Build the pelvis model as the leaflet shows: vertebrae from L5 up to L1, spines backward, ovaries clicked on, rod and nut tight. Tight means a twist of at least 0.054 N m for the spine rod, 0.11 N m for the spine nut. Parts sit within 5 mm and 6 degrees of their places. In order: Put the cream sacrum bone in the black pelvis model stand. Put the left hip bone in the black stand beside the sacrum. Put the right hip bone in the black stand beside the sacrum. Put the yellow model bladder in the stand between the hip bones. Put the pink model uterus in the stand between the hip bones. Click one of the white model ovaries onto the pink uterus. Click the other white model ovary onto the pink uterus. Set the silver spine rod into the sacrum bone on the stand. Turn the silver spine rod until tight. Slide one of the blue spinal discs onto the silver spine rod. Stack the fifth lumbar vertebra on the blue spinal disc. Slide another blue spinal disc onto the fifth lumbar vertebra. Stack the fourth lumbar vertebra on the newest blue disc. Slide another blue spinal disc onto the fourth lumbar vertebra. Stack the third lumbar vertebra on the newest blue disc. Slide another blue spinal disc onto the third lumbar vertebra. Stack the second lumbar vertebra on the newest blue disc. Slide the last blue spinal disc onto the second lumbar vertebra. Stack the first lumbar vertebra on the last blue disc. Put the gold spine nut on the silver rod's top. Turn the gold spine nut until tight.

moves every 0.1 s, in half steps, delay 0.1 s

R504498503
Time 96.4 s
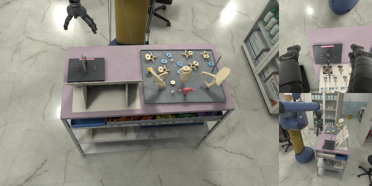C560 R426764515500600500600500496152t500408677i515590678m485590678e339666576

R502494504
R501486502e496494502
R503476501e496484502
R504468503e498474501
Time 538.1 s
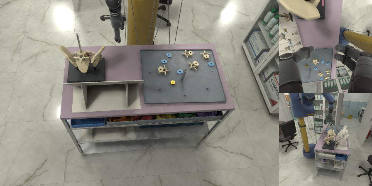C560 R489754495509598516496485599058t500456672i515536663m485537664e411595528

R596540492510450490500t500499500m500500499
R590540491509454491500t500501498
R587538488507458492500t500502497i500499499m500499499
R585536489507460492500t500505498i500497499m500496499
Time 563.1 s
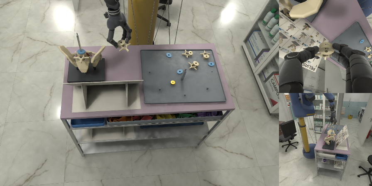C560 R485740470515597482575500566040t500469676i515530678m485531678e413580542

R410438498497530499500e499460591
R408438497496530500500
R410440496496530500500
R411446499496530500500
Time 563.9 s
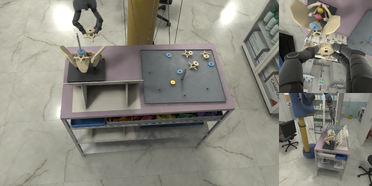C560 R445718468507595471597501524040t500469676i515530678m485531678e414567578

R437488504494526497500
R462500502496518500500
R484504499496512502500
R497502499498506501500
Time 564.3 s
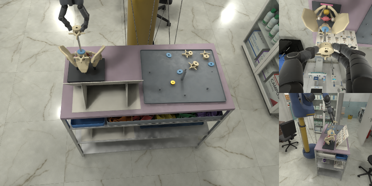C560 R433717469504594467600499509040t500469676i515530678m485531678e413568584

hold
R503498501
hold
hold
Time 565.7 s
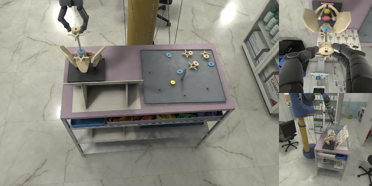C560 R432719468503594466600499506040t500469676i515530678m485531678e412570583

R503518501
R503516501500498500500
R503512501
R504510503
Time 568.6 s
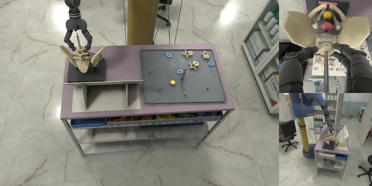C560 R432756469503594466600499507050t500463676i515535678m485536678e401591564

Rt500498500
hold
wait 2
R503486505
R501470511e500492518
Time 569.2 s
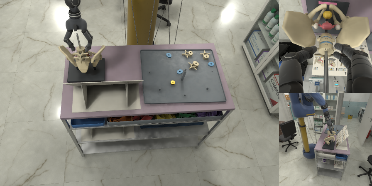C560 R432756469503594466600499507053t500462676i515537678m485537678e401590564

R501450522e506476537
R500434534e516460551
R500424538e521454557
R501428536
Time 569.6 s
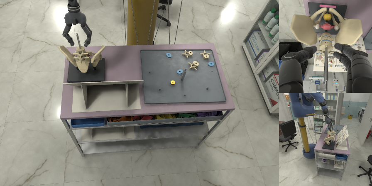C560 R432744474503594466600499507053t500462676i515537678m485537678e404581576

R501446527
R499468516
R501484506
hold
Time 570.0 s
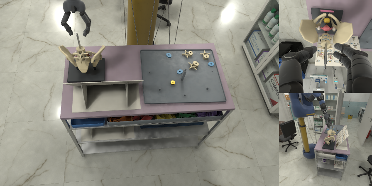C560 R431734479503594466600499507053t500462676i515537678m485537678e408575584

hold
hold
hold
hold
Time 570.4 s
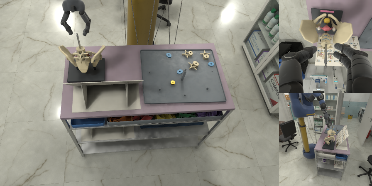C560 R431734479503594466600499507053t500462676i515537678m485537678e408575584

hold
R503496501
hold
R503498501
hold
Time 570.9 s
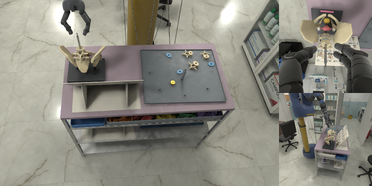C560 R431734479503594466600499507053t500462676i515537678m485537678e408575584

hold
Rt500497501i500503501m500503501
Rt500484505i500516504m500515504
Rt500470505i500529504m500528504
Rt500455500i500543500m500543500
Rt500465496i500539496m500539496
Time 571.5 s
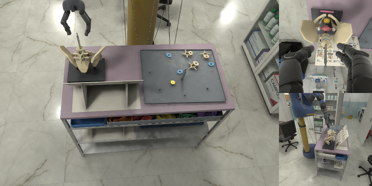C560 R431734479503594466600499507096t500440682i515558682m485558682e408575584

Rt500478496
Rt500491497
Rt500495498i500503499
Rt500497499
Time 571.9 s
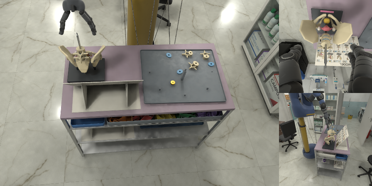C560 R431734479503594466600499507152t500410677i515590678m485590678e408575584

R505496502501496502500t500507499i500491500m500491500
R508492502502492504500t500512500i500488500m500488500
R515492508504486507500t500511500i500489500m500489500
R528494515507478510500t500509500i500489500m500489500
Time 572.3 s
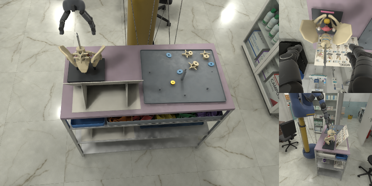C560 R431734480503594467599500510143t500416677i515582679m485582679e408574584

R546500523513468511500t500507500i500489500m500489500
R565510529518458513500t500507500i500489500m500489500
R580524532520452512500t500506500i500489500m500489500
R590534534522448511500t500507500i500489500m500489500
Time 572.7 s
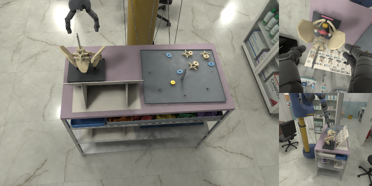C560 R442735486502597477592507537117t500427677i515567678m485567678e413569571

R596540533522446511500t500507500i500489500m500489500
R596542528521446509500t500508500i500489500m500489500
R597546525522446507500t500509500i500489500m500489500
R599548525521444505500t500509500i500488496m500488496e503562374
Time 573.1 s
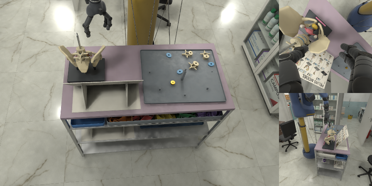C560 R462744493500600493569505572095t500436677i515554678m485554678e417573545

R602548521520444503500t500509499i500488490m500488490
R602546518519442501500t500509499i500488484m500488484
R596544515516444501500t500509500i500489486m500489486
R591544513515446499500t500511493i500496493m500496493
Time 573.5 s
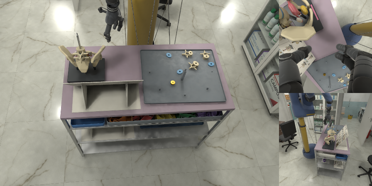C560 R483755497497600507533494594067t500447676i515537666m485537666e419591518

R583542512515448499500t500512488i500497497m500497497
R578536511512454498500t500512484
R574534508512456498500t500509492i500500499m500500499
R567532507510460497500t500502502i500497499m500497499
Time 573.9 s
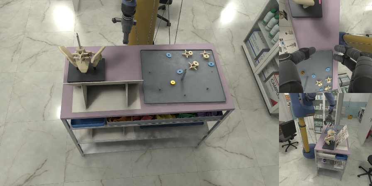C560 R501764499494599516496484599048t500463663i515533661m485533660e421617499

R563530507510462497500t500498502i500499500m500500499
R560528507510464497500t500501496
R556528507508466498500t500501497i500499500m500499500
R542520507506474499500t500503496i500501500m500500501
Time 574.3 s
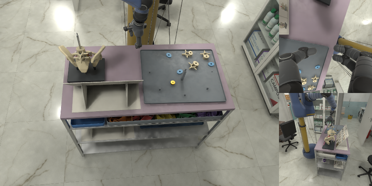C560 R514771500492597522468477592045t500464661i515532660m485532660e425646489

R525510505502486499500t500501499i500499499m500498500
R512504505500492500500t500500498i500501500m500501500
R509502504500494500500t500500499
R509502504502494499500
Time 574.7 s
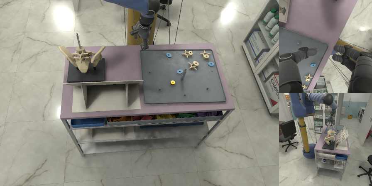C560 R519773501490597523458475587044t500465659i515532660m485532660e427656486

R511502503502494499500
R511502503
R510502502500496500500
R509502504502494499500
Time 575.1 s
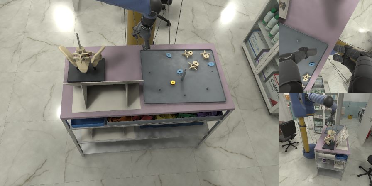C560 R521774501490597524455474586045t500465659i515532660m485533660e428660486

R510502506502494499500e508506494
R511502503500494500500
R513502502500492500500
R512504505502494499500e508504494
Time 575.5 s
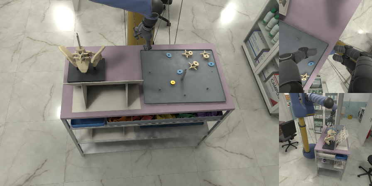C560 R523775501489597524451474583045t500465659i515532660m485533660e430665484

R510504506502494499500e507492492
R511502503502494499500e507492492
R511500503502494499500e509492491
R509500504500494500500e507492492
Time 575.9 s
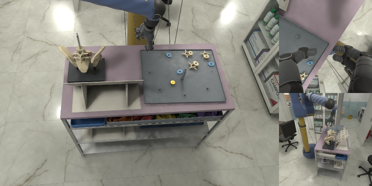C560 R525777501489596525447473580045t500465659i515532660m485533660e433665482

R509502504500494500500
R509502504502494499500
R511502503502494499500
R511502503502494499500e508500494
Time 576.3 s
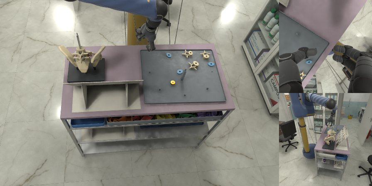C560 R527777501488596526443472578045t500465659i515532660m485533660e435667480

R511502503502494499500e510494493
R522506504504486498500e520502483
R538514507505476497500e538512469
R547518507506470494500e549520465
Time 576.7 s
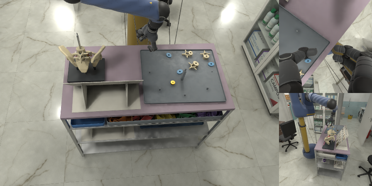C560 R530779502487596527438471573045t500465659i515532660m485533660e438667477

R548518504508468494500e550518467
R560526507510460493500e574526456
R582534509513446491500e607532441
R596542515517436489500e630524433
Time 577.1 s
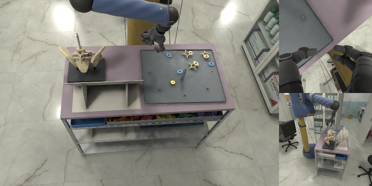C560 R543785503484594530418471549045t500466659i515532660m485533660e460674464

R600546517516434487500e643508436
R593546517516436487500e640492444
R586546518518436486500e638490454
R576542516518440486500e631488465
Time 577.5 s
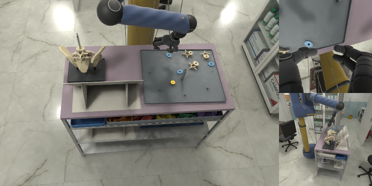C560 R563796506476591533403475499045t500466659i515532660m485533660e493675452

R567538516518446486500e622484474
R551532516516454487500e602480482
R536528513512464489500e574488490
R522520511510474493500
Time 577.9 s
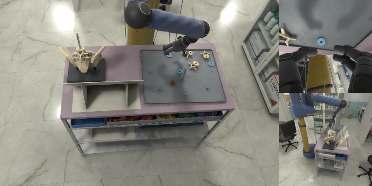C560 R576803509471589534408485463045t500466659i515532660m485533660e512672448

R507512510506484494500
R501504506503492496500
hold
R500498504
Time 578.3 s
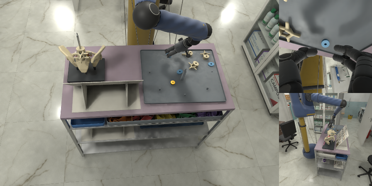C560 R578807510470589535414491449045t500466659i515532660m485533660e519672448

R500498504500500500500
hold
R497506506
R490520512
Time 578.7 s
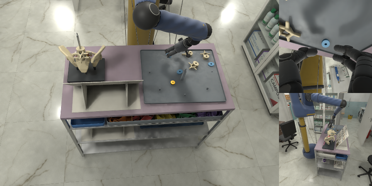C560 R578808511470589535414491449045t500466659i515532660m485533660e519673448

R485536519500502500500
R481552524
R483550523
R489534517
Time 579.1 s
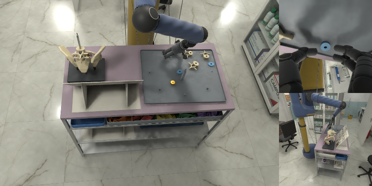C560 R575817514470588535414491450045t500466659i515532660m485533660e519678449

R497514511
hold
R500500504
Rt500503500i500500501m500499500
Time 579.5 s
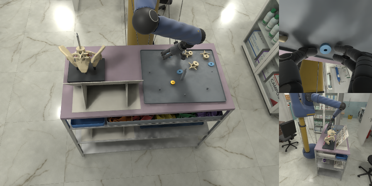C560 R574820516470589535414491450045t500466659i515532659m485533660e519681449

Rt500511500i500491501m500491500
Rt500513500i500489501m500488500
Ri500489501m500489500
Rt500498499i500501500m500500499
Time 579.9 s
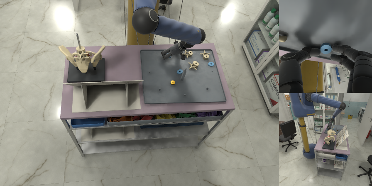C560 R574820516470589535414491450026t500476660i515526660m485522660e519681449

Rt500499498i500500499m500502499
Ri500499499m500502499
Rt500502499i500498500m500499500
Rt500502499i500497501m500498500
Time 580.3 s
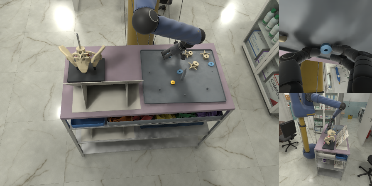C560 R574820516470589535414491450028t500475658i515526658m485524659e519681449

Ri500498501
R502498504i500497501
Rt500502499i500497500
R502494504t500503500i500496500m500498500
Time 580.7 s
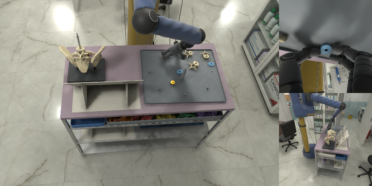C560 R574820516470589535414491450026t500475658i515526659m485522659e519681449

R502486504t500504499
R501472502i500496499
R499462503t500502499i500496499e486474496
R497462504e489476497
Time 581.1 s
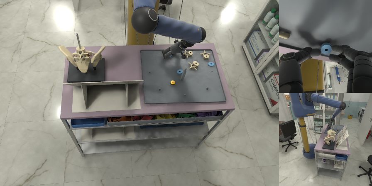C560 R574815516471589535414491450025t500476658i515526660m485521659e517678449

R497470504m500501500e492482498
R499480503i500497499
hold
hold
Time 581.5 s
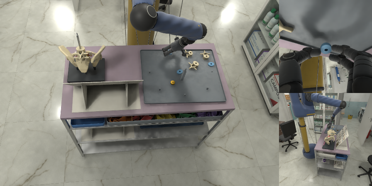C560 R574811516470589535414491450025t500476658i515525660m485521659e517676449

hold
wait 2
R498498505
R497498506
hold
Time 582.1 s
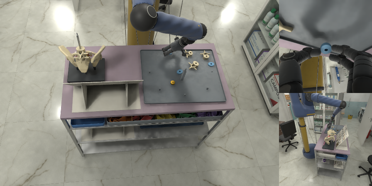C560 R573811516470589535414491450025t500476658i515525660m485521659e516676449

hold
hold
R498490501497504499500
R493480499496508500500
R479466495493516499500
